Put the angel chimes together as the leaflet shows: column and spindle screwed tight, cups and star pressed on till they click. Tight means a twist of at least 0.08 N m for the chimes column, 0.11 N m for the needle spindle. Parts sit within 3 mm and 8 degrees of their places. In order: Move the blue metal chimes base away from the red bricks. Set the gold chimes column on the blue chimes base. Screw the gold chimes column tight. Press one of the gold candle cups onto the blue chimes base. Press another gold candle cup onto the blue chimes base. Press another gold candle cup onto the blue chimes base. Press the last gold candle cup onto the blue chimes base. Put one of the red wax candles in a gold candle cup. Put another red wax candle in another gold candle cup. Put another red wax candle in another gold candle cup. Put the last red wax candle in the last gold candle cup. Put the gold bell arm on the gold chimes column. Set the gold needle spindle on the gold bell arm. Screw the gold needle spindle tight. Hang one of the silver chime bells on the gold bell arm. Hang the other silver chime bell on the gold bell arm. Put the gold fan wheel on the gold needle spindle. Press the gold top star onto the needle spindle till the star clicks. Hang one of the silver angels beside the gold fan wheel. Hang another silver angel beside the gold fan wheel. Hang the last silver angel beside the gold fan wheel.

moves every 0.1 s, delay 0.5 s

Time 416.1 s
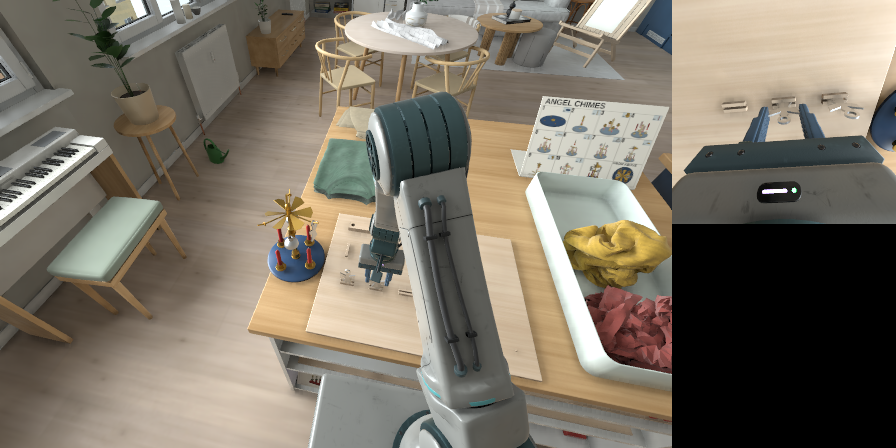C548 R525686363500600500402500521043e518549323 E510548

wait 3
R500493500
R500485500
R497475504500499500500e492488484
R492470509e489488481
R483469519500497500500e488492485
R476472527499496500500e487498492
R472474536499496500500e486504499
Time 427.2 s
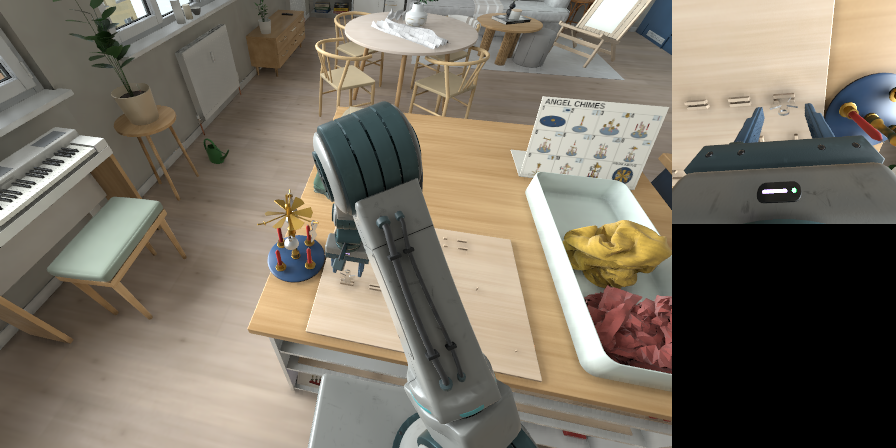C548 R504682367500600500402500520059e504550317 E510548

R500499500500501500460
R500499500500501500460
R500500500500500500460
R500500500500500500490
R500500500500500500490
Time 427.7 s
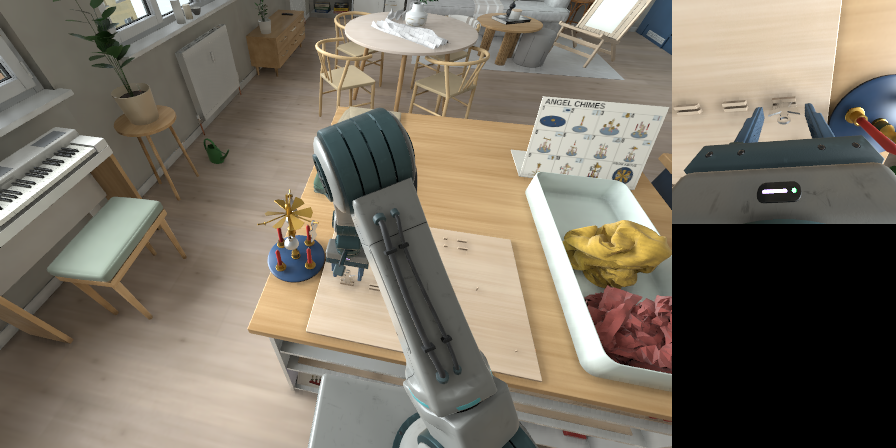C548 R504686367500600500402500520059e504553320 E510548

R500500500500500501490
hold
R500500500500500500500
hold
hold
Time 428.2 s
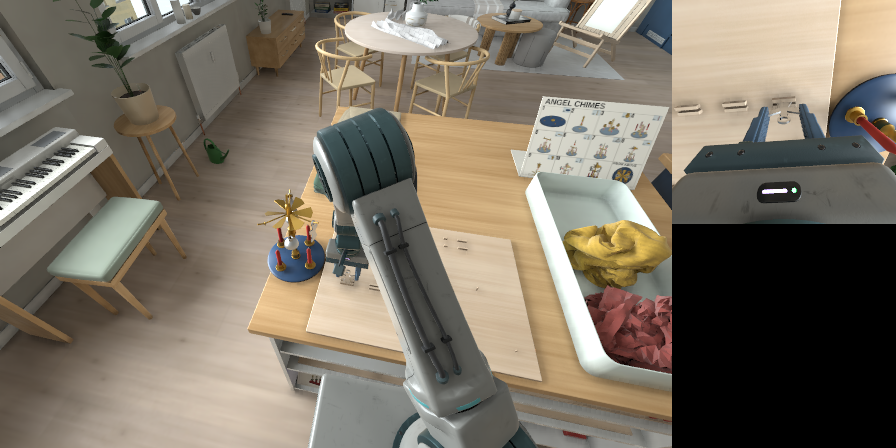C548 R504686367500600500402500521043e504553320 E510548

hold
R500494500
R499487499500499500500
R497480499500496500500
R494477499500492500500
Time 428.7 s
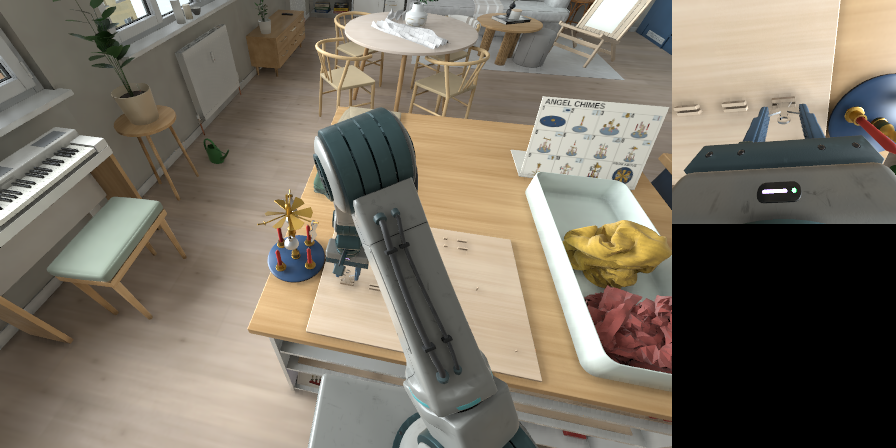C548 R504686367500600500402500521043e504553320 E510548

R489480498500487500500
R485485498500484500500
R483488497500482500500
R482489497500481500500
R482489494500481500500
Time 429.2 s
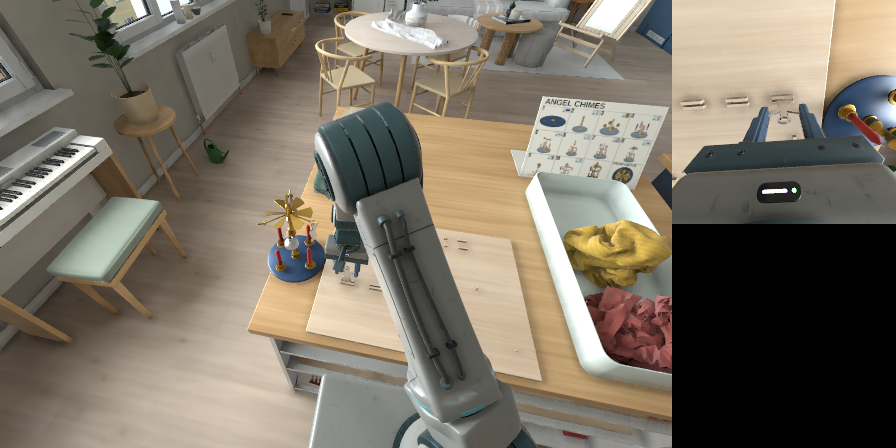C548 R503680367500600500402500517043e504550317 E510548

R482489493500481500500
R482489491500481500500
R482489488500481500500
R482489487500481500500
R481489487499481500500
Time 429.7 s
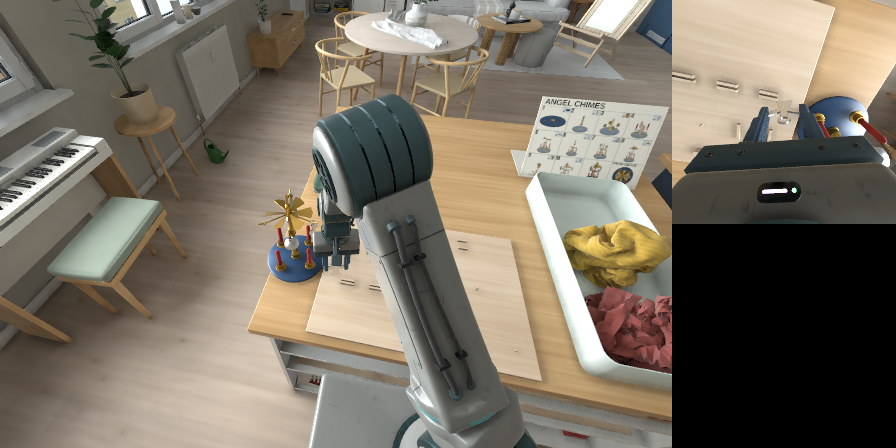C548 R495673365500600500401500487043e505546312 E510548

R481489486499482500500
R481489485500481500500
R481489482500481500500
R480489481500481501500e499493485
R481489482500482500500
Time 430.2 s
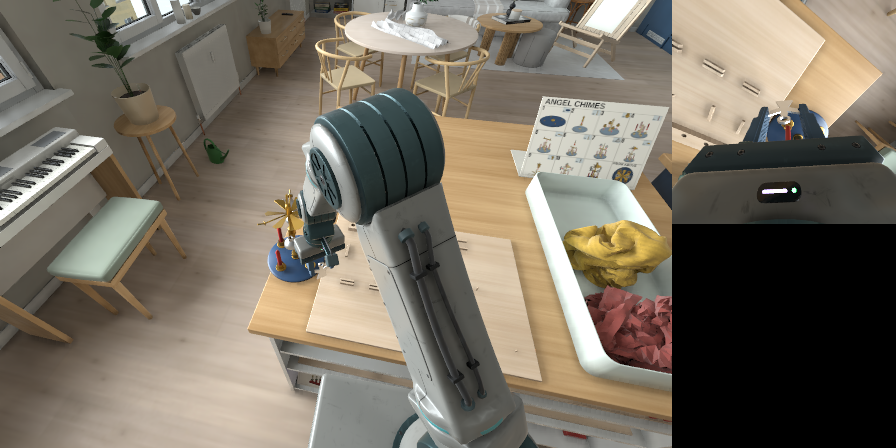C548 R486667360500600500411500454043e505542306 E510548

R481489482500481500500
R481488483500481500500
R481489484499481500500
R481489485499482500500
R481489486500481500500
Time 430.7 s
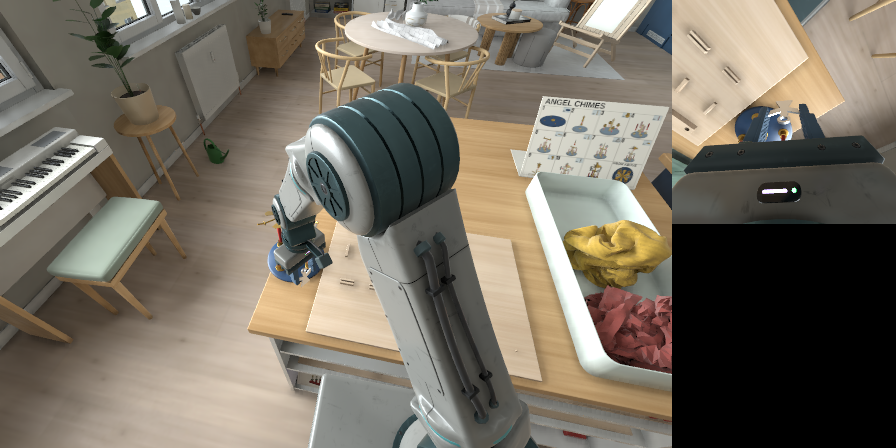C548 R475661351500600500432500427043e505538300 E510548

R481489488500481501500
R482489491500481501500
R483489497500482500500
R484489503500481500500
R484489508500481500500
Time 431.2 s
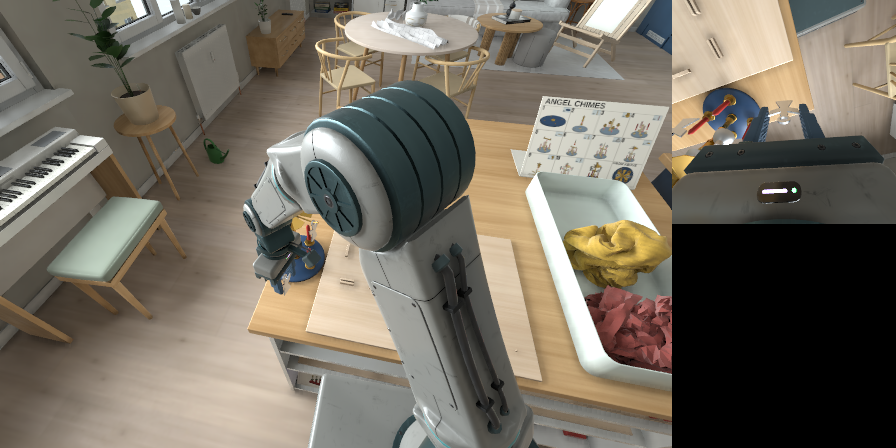C548 R465655343500600500460500408043e505535294 E510548

R484489511500481500500
R485489515500482500500
R486489519500482501500
R487489529500481501500
R488489538500481500500
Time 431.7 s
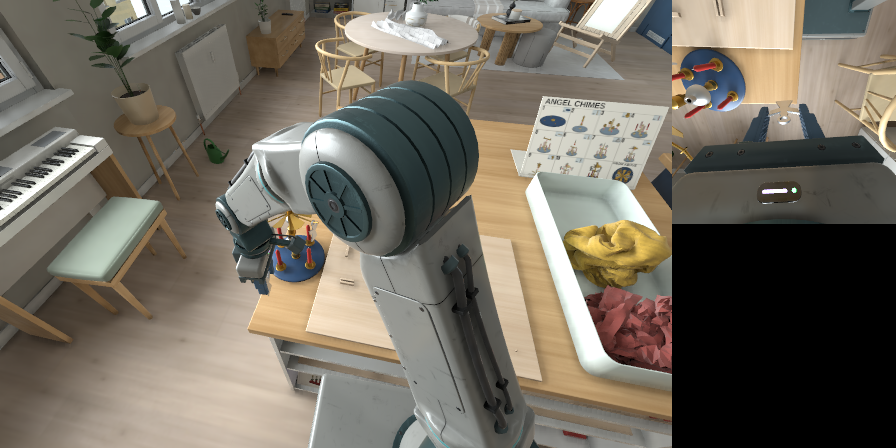C548 R456650341500600500494500400043e505535293 E510548

R489490545500481500500
R489491548500482500500
R491494544500484501500
R492500537501486501500e491521522
R495511524501490500500
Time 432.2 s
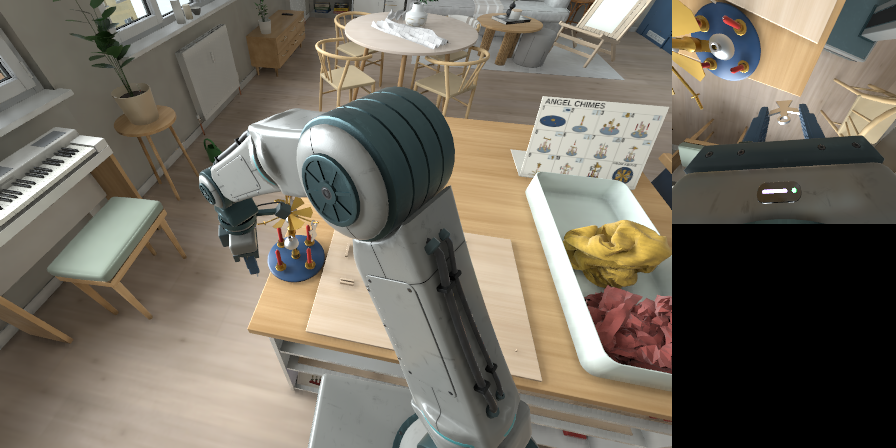C548 R449644352500600500527500404043e503538299 E510548

R497519513501495500500
R499520505
R501514501
R501507499500500500500
hold
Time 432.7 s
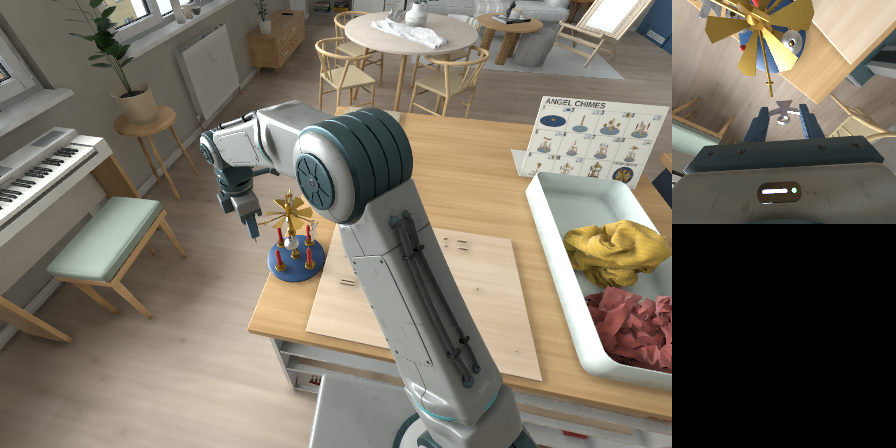C548 R444641373500600500554500416043e500549313 E510548

hold
hold
R500500500
hold
hold
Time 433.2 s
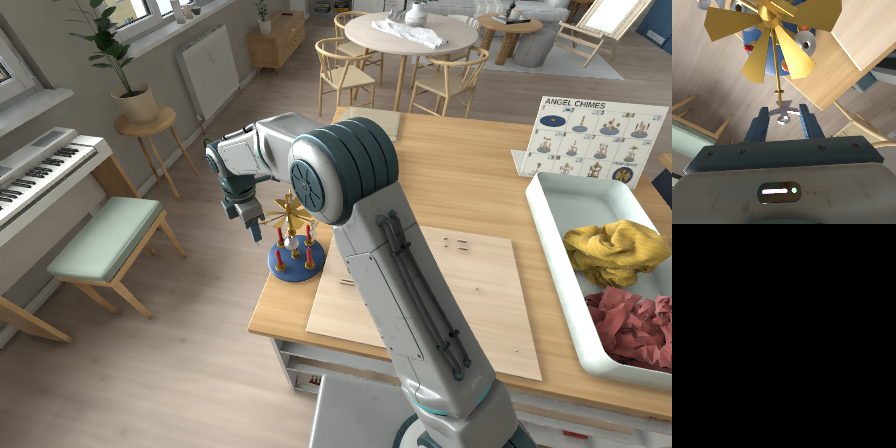C548 R443648375500600500556500417043e498553316 E510548

R501500501
R503500502
R505500504
R505500504
R504500504
R504501503
R505502503
R505502503
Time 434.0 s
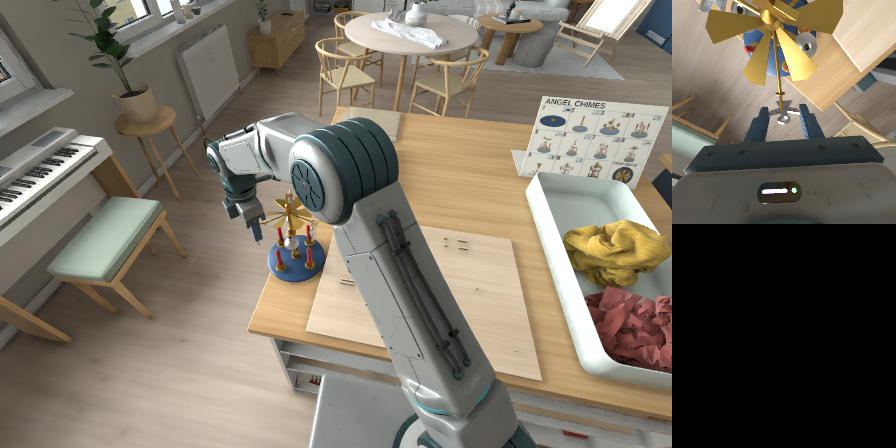C548 R444649376500600500556500417043e498553317 E510548

R505502503
R505502503
R505502503
R505502503
R504503503
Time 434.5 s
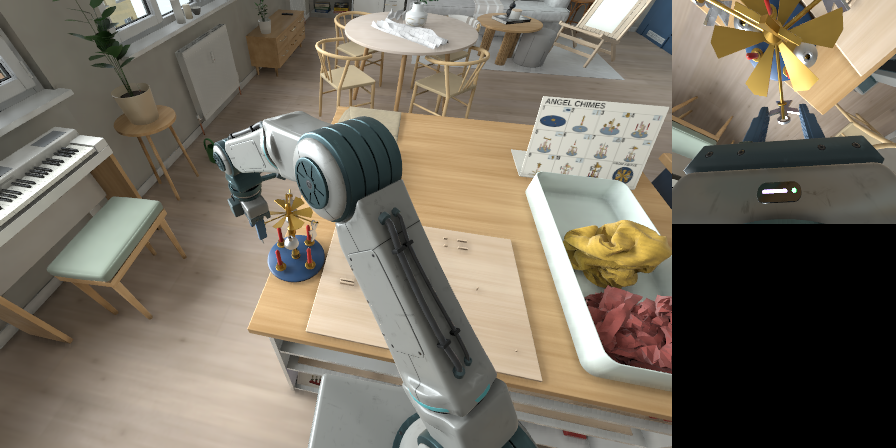C548 R446649378500600500556500417043e499554318 E510548

R503504503
R502503502
hold
R501500500
hold
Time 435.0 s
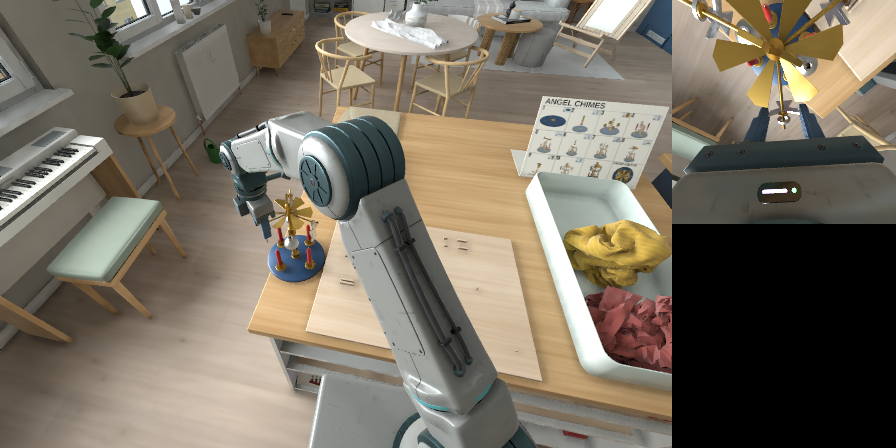C548 R449650379500600500556500417043e500554319 E510548

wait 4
R500500500500500500516
hold
hold
hold
R500496499
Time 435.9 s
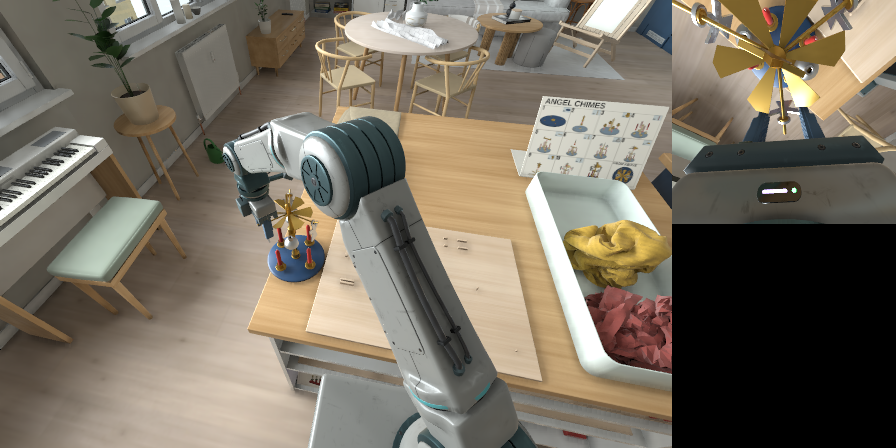C548 R450651380500600500556500417043e501554319 E510548

R500490499
R501480500
R502469502
R508464506500500500511
R517468512
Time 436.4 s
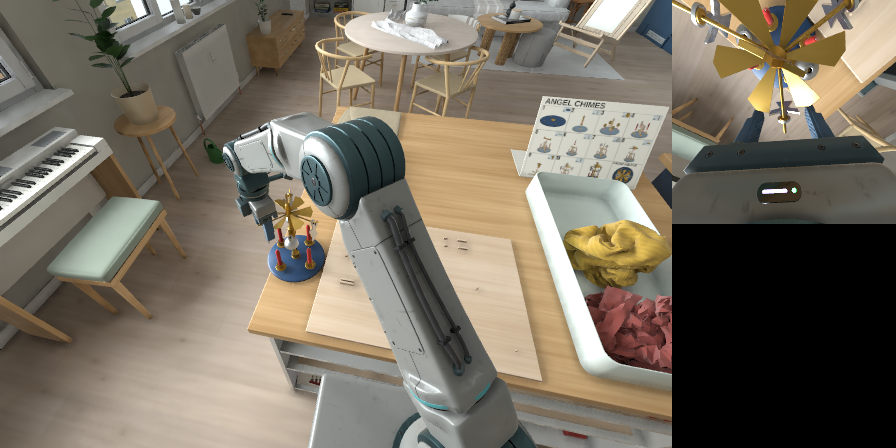C548 R450651380500600500556500417059e501554319 E510548

R528476521
R537484529
R542487534
R544489535
R545489534
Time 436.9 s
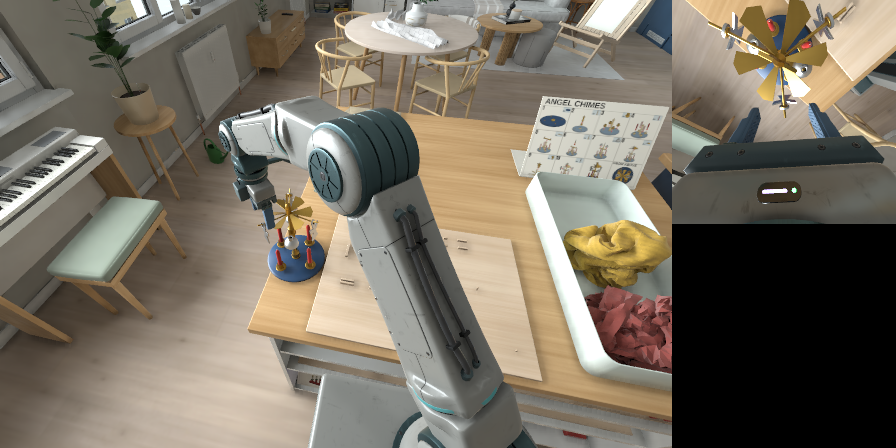C548 R452638382500600500556500417070e503551317 E510548

R545490534
R544489534
R544490535
R544490534
R542490533
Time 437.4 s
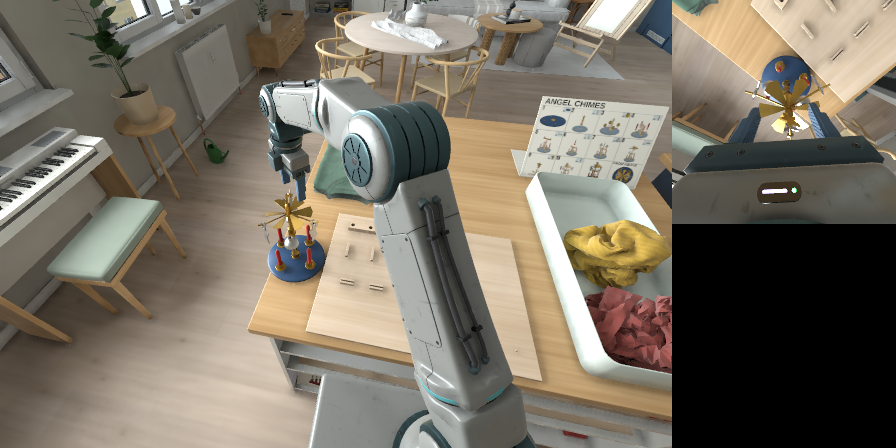C548 R472630397500600500556500417070e512551322 E510548

R535491527
R525494519
R514497511
R506499505
hold
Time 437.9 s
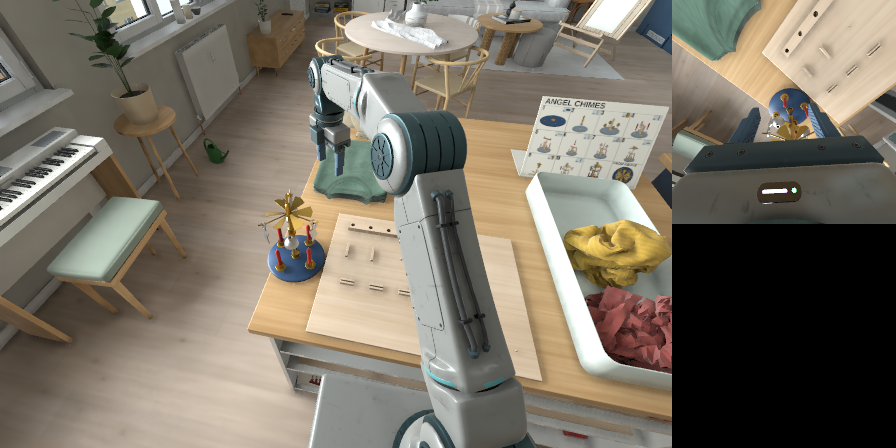C548 R495625415500600500556500417070e521557331 E510548

hold
hold
hold
hold
hold
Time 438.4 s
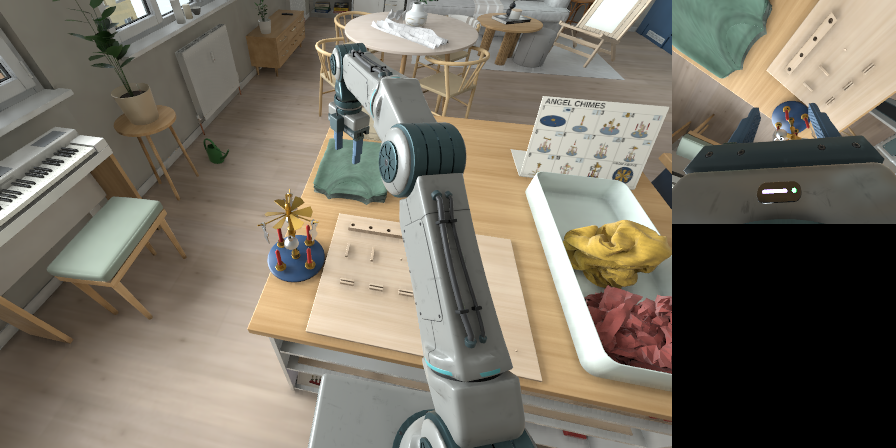C548 R504622422500600500556500417070e526565337 E510548

hold
hold
hold
hold
hold
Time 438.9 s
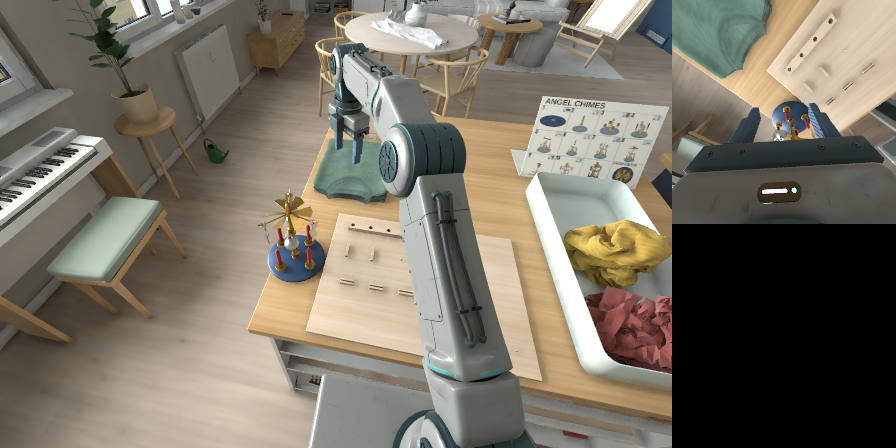C548 R504622422500600500556500417070e526565337 E510548

hold
hold
hold
hold
hold
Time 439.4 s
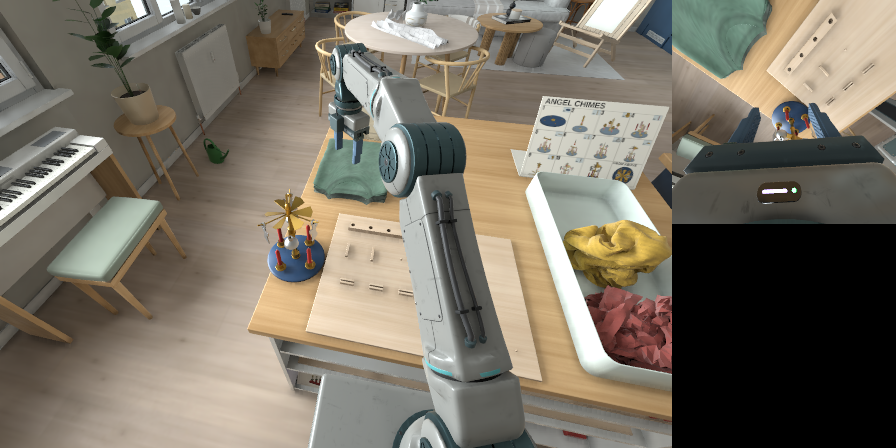C548 R504622422500600500556500417070e525565337 E510548

done
